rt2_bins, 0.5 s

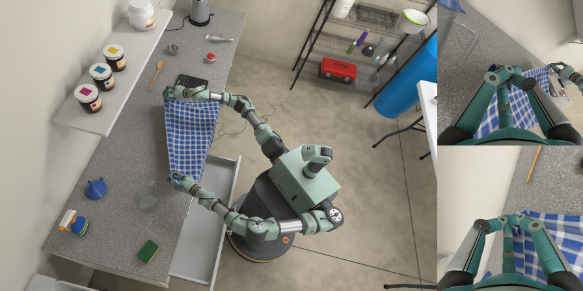R 337 -892 1057, 50 -74 -44, -15 43 -89, 0, tips 0 -6 146, 5 3 147, -9 -1 147. L 551 -389 1050, 31 -92 -23, -18 -29 94, 15, tips 0 -9 140, 4 16 142, 20 -7 137. Camera 765 154 2348, -34 -38 -86, -84 53 10

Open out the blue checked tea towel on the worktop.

0 171 110 84 115 133 127 180 128 128 128 128 128 128 128 128 128 132 124 84 133 138 134 173 128 128 128 128 128 128 128 128 128
